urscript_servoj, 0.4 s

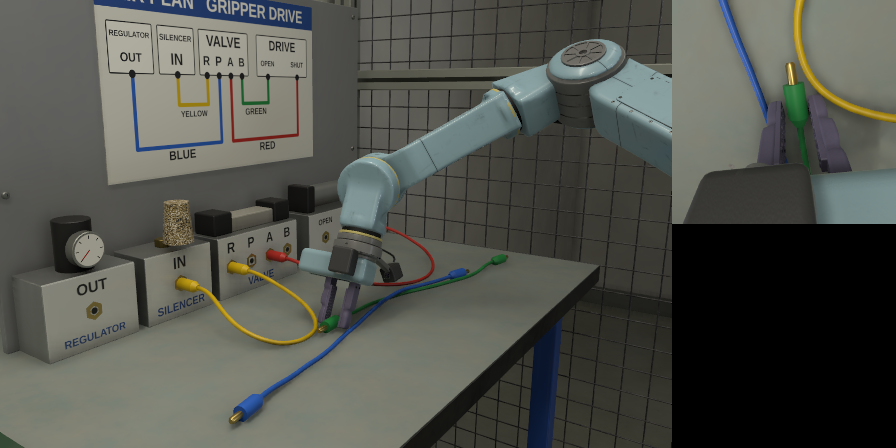R joints 41 67 61 95 -56 56 -83, 607 29 15, -1 41 -91, 100 9 3, 20. Torso joints 536. Base. Camera 140 681 324, 58 -79 -21, -81 -59 0
servoj([0.7117, 1.1666, 1.0717, 1.6636, -0.9830, 0.9759, -1.4452])
rq_move(183)
set_torso([0.536])
set_base([0.000, 0.000, 0.0000])

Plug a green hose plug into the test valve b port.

servoj([0.7027, 1.1689, 1.0704, 1.6528, -0.9814, 0.9796, -1.4461])
rq_move(254)
